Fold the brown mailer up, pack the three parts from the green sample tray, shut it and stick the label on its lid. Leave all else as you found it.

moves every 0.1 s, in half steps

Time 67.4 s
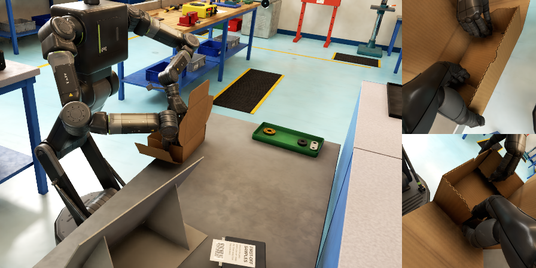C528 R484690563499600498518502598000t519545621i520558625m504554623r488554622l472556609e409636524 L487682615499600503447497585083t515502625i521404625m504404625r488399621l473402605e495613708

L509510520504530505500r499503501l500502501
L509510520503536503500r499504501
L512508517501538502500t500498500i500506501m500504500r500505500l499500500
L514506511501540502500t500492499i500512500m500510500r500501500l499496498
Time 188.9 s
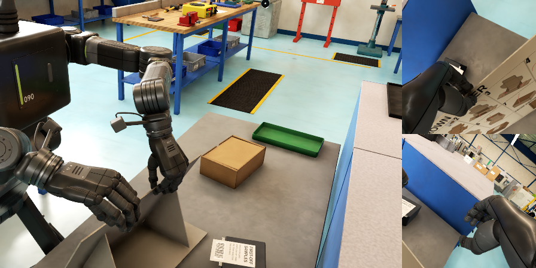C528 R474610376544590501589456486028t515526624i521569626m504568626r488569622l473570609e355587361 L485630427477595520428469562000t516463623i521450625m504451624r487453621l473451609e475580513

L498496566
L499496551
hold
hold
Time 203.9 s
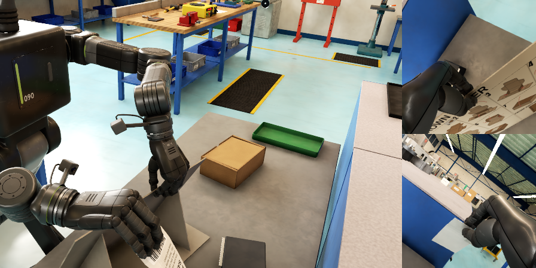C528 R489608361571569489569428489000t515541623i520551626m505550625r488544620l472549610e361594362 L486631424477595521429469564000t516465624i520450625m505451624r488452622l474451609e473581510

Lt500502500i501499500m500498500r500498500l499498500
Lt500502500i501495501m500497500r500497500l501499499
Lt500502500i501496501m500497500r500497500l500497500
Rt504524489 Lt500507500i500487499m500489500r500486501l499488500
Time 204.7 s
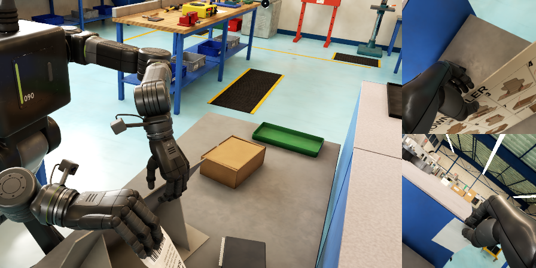C528 R489608361571569489569428489000t515541623i520550626m505550625r488544620l472549610e361594362 L486630424477595521429469564026t516474624i521433625m504434625r488433621l473432609e473581510

hold
L506482498t499504500i500496500m500495500r500495500l500495500
L519452489t499505500i500495500m500495500l500495500
L527420493e486450477
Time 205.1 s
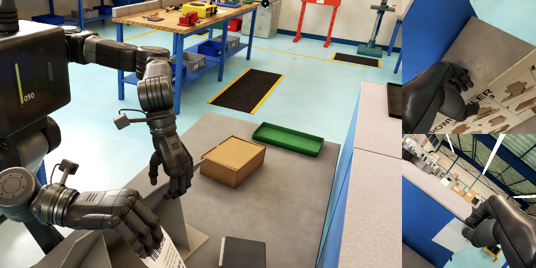C528 R490607361571569489569428489000t515541623i520550626m505550625r488544620l472549610e361594362 L488625423477595520429469564033t515477624i521429625m504429625r488428621l473426609e472579508

L522400509t500502500m500498500r500498500e492430496
L514416523e499434509
L507450519e499464504
hold
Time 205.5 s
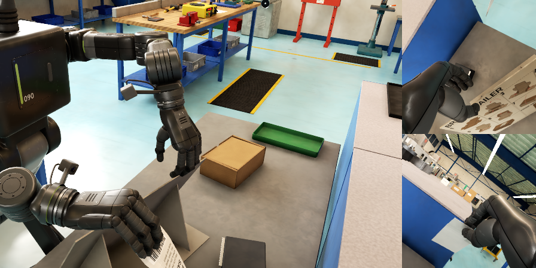C528 R489607361571569489569428490000t515541623i520550626m505550625r488544620l472549610e361594362 L491612425477595520429469564036t515479624i521428625m504428625r488427621l473425609e472568509

hold
hold
hold
hold
hold
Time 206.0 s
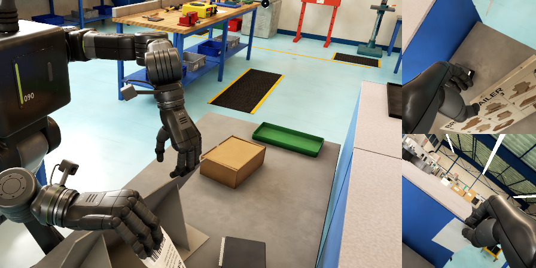C528 R489608361571569489569428489000t515541623i520550626m505550625r488544620l472549610e361594362 L491612425477595521429469564036t515479624i521428625m504428625r488427621l473425609e472568509

L498498507
hold
hold
hold
hold
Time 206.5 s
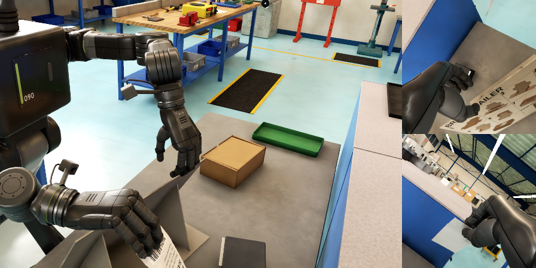C528 R489608361571569489569428489000t515541623i520550626m505550625r488544620l472549610e361594362 L491612425477595520429469564036t515479624i521428625m504428625r488427621l473425609e472568509

B500504499
B501511497
B502520495
B503529494
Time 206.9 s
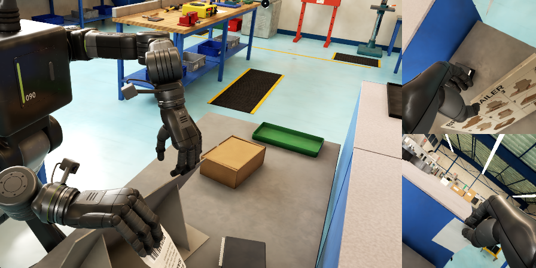C528 R490608363571569489568428489000t515541623i520550626m505550625r488544620l472549610e361594366 L492612427478595521430469564036t515479624i521428625m504428625r488427621l473425609e474568513

B504537492
B505543490
B505549489
B506555487
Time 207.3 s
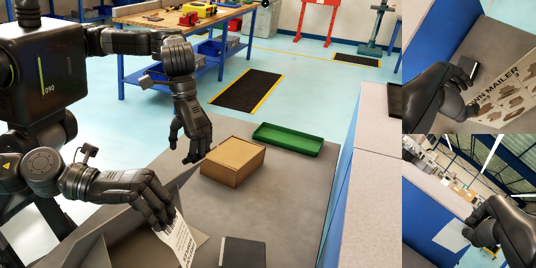C528 R495607378571569487568428487000t515541623i520550626m505550625r488544620l472549610e366594382 L498612442478595521432469566036t515479624i521428625m504428625r488427621l473425609e483568527

B507560486
B507564485
B507568485
B508570484
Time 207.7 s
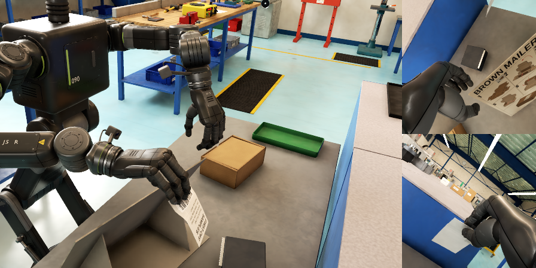C528 R501608397570569484568428484000t515541623i520550626m505550625r488544620l472549610e373594408 L508612461479595522434469569036t515479624i521428625m504428625r488427621l473425609e496568546

B508571483
L498498501 B508572483
B508571484
B508569484
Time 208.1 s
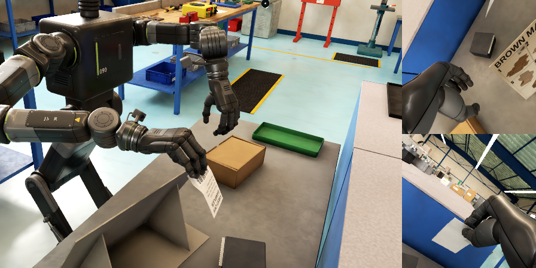C528 R510607419569569480567428481000t515541623i520550626m505550625r488544620l472549610e382594436 L520612482480595523438469572036t515479624i521428625m504428625r488427621l473425609e511568568

B507567484
B507564485
B506559487
B506554488
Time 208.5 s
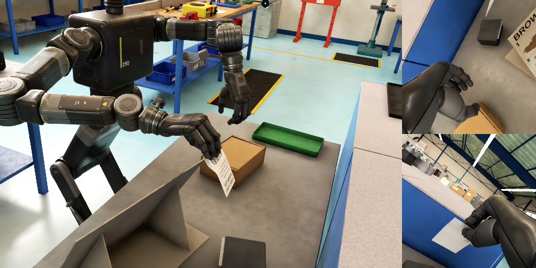C528 R518607438568569477566428478000t515541623i520550626m505550625r488544620l472549610e391594460 L531612501481595524441469575036t515479624i521428625m504428625r488427621l473425609e527568586

B505548489
B504542490
B503534492
B503525494
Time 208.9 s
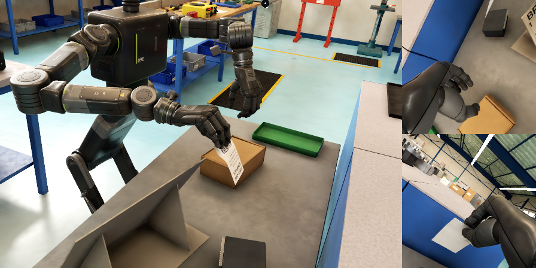C528 R525607451567570475565428476000t515541623i520550626m505550625r488544620l472549610e398594476 L539612513482595525444469577036t515479624i521428625m504428625r488427621l473425609e537568598

B502518496
B501510498
hold
hold
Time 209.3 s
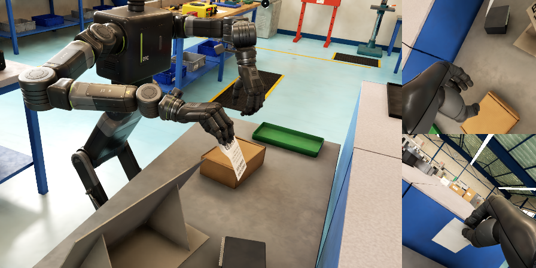C528 R527607454567570475565428475000t515541623i520550626m505550625r488544620l472549610e400594481 L541612516482595525444469577036t515479624i521428625m504428625r488427621l473425609e540568602

hold
hold
hold
hold
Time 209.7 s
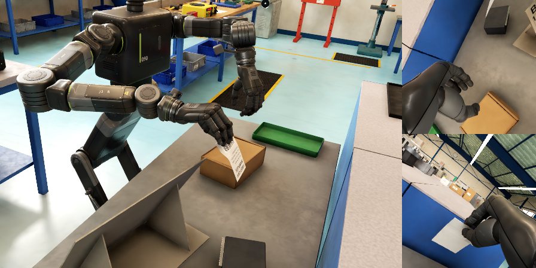C528 R526608453567569475565428475000t515541623i520550626m505550625r488544620l472549610e400594481 L541612516482595525444469577036t515479624i521428625m504428625r488427621l473425609e540568602

hold
hold
Rt503523489
hold
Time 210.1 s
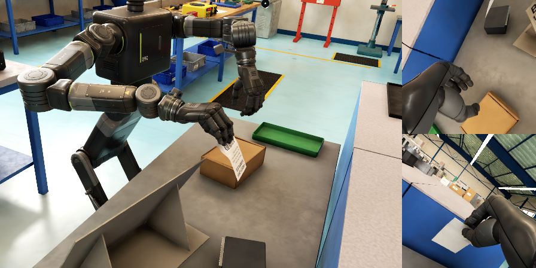C528 R526608454567569475565428475000t515541623i520550626m505550625r488544620l472549610e400594481 L541612516482595525444469577036t515479624i521428625m504428625r488427621l473425609e540568602

hold
R506516548499502498500 L514520527496516500500
R511534590499506498500 L527544547490530499500
R515546615498508497500 L537560564487538498500
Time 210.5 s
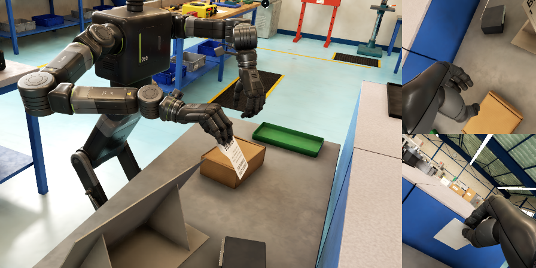C528 R527611461567569474564428474000t515541623i520550625m505550625r488544620l472549610e401599482 L544616519485596524452472583036t515479624i521428625m504428625r488427621l473425609e545572608

R515542615498510497500 L535558565486540499500
R512546615498508497500e528568518 L533558562487540501500
R510546611498508497500e534570521 L531558558488540500500
R511546610498508497500e543576528 L533560557487540498500
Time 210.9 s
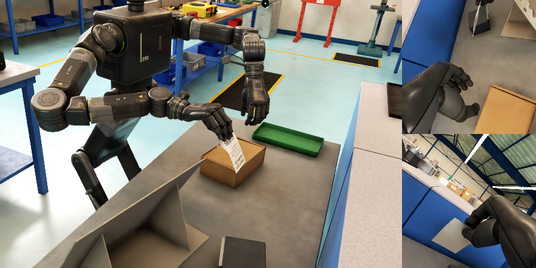C528 R530620483567567469561426472000t515541623i520550626m505550625r488544620l472549610e406612485 L551628531491598519476480595036t515479624i521428625m504428625r488427621l473425609e554582624

R512544612498508497500e551584537 L534560559487540498500
R516544617498508497500e556588545 L536560562487540501500
R517544616498508497500e560588555 L536560562487540501500
R518542613498508497500e560584564 L536558562487540498500
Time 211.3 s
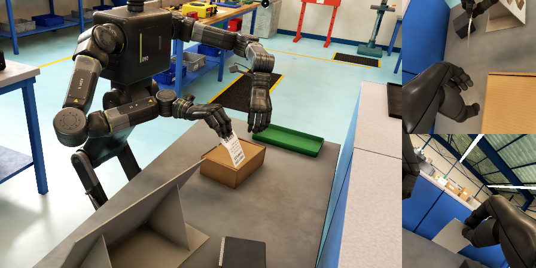C528 R533629505567565464557424469000t515541623i520550626m505550625r488544620l472549610e416629494 L558641542495599512503488599036t515479624i521428625m504428625r488427621l473425609e558592638

R518542613499508498500e559580574 L535558561487540498500
R519544615499508498500e560576583 L535560561487540498500
R522542613498508497500e561568587 L535560561488540500500
R524540612496508498500e559562593 L535560561487540498500
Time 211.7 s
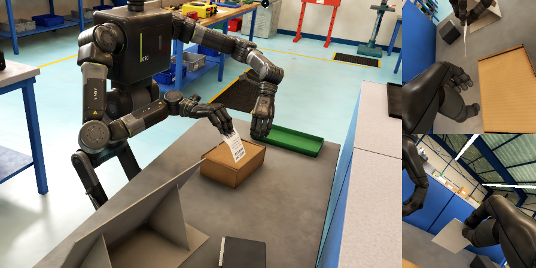C528 R537638526566563460554423467000t515541623i520550626m505550625r488544620l472549610e428644509 L565653554498600504529497596036t515479624i521428625m504428625r488427621l473425609e557601649

R525538614499508498500e560554597 L533556557487538498500
R528536614499508498500e559544600 L521536539492526498500
R527534605499508498500e553532594
R517520569
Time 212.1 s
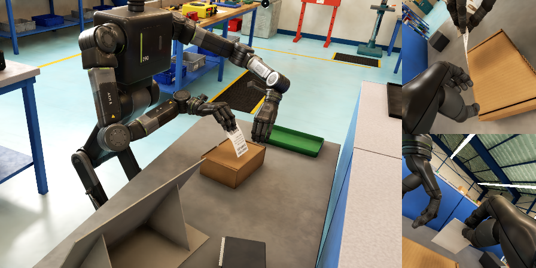C528 R542645548564562455551422465000t515541623i520550626m505550625r488544620l472549610e439653528 L570660561499600498546502589036t515479624i521428625m504428625r488427621l473425609e556606653

R505508527 L496498498
R498500501
hold
L497498499500500500500
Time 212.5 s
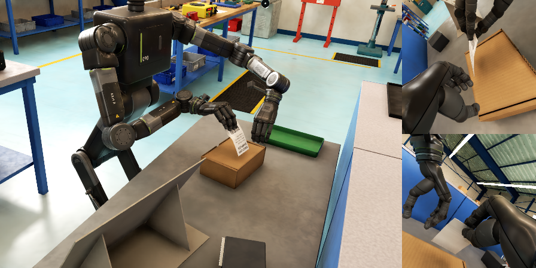C528 R543646552564562454551421464000t515541623i520550626m505550625r488544620l472549610e441654532 L570660561499600498546502589036t515479624i521428625m504428625r488427621l473425609e556606653

hold
hold
R496498498
hold
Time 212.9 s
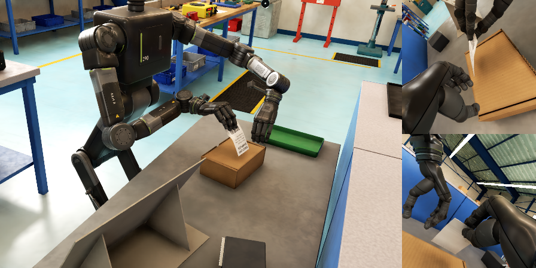C528 R543646552564562455551421465000t515541623i520550626m505550625r488544620l472549610e441654532 L570660561499600498546502589036t515479624i521428625m504428625r488427621l473425609e556606653

hold
hold
R499516498499502498500
R497534499
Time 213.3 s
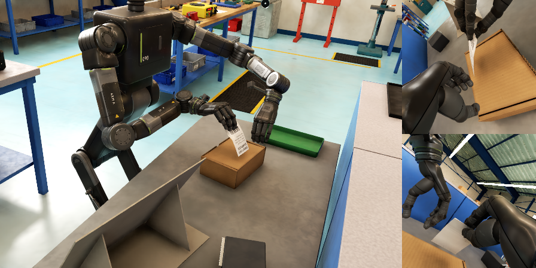C528 R543647551564562454550421464000t515541623i520550626m505550625r488544620l472549610e441654532 L570660561499600498546502589036t515479624i521428625m504428625r488427621l473425609e556606653

R489544505501498497500
R480540510
R476540515500494500500
R476542515500494500500e478502495
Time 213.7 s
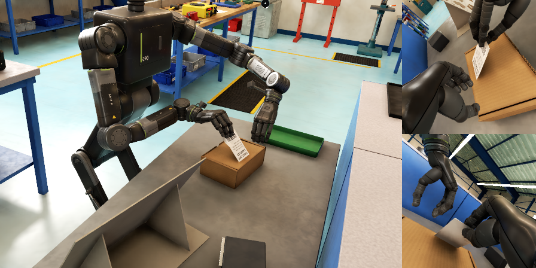C528 R541656553565561455550421465000t515541623i520550626m505550625r488544620l472549610e436655532 L570660561499600498546502589036t515479624i521428625m504428625r488427621l473425609e556606653

R479542511500494500500e480500491
R484542508500494500500
R487542506500494500500
R490540504500494500500
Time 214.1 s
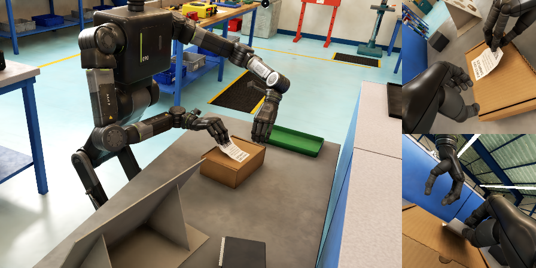C528 R538665555567561458552421468000t515541623i520550626m505550625r488544620l472549610e432656531 L570660561499600498546502589036t515479624i521428625m504428625r488427621l473425609e556606653

R494524501t503522490
hold
R497506499
hold
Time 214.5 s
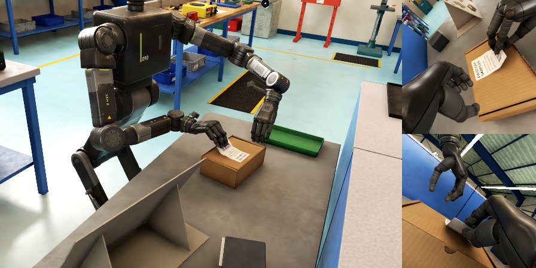C528 R537667555568561459552420468000t515541623i520551626m505551625r488544620l472549610e431656531 L570660561499600498546502589036t515479624i521428625m504428625r488427621l473425609e556606653

hold
L476504472
Rt503521491i499481491m500490494r500498499 L452508445
L434512428
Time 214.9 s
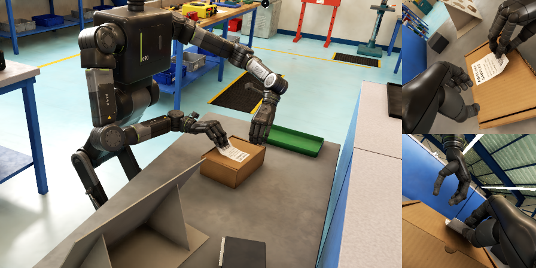C528 R537667555568561459552420469000t515541623i520551626m504551625r488545620l472549610e431656531 L566661556499600498546502589036t515479624i521428625m504428625r488427621l473425609e555607649

L435516429e493506446
Ri499482491m501493496 L444530443
L456542459
R499502498 L473544479
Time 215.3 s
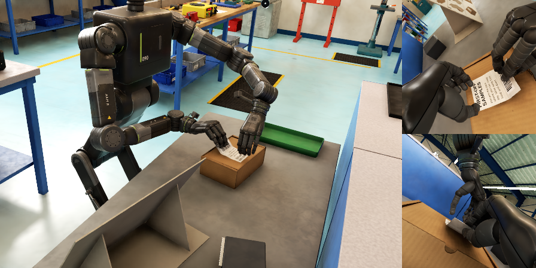C528 R537667555568561459552420469000t515541623i520551626m503551625r488544620l472549610e431656531 L555667545499600499546502589036t515479624i521428625m504428625r488427621l473425609e553610640

R501498497t502516494i500486494m501495498 L489536493500500500500
Rt501505498i500495498m501498499r500499500
Rt500499500i499501500m500501500r500501500 L498510501
Ri497502500r500502500l500502500
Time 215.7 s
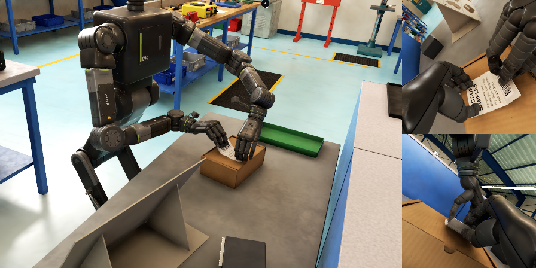C528 R537667555568561459552421468000t516540624i521551626m503551625r488544620l472549610e431656531 L554671544499600499546502589036t515479624i521428625m504428625r488427621l473425609e552612639

Rt499498500i499502500m499502500r500503500l500503500
Rt500497500i500502500m500502500r500503500l500504500
Rt500494500i500507500m500507500r500507500l500505500
Rt499486500i500511500m501511500r500515501l499516501 Lt500499501
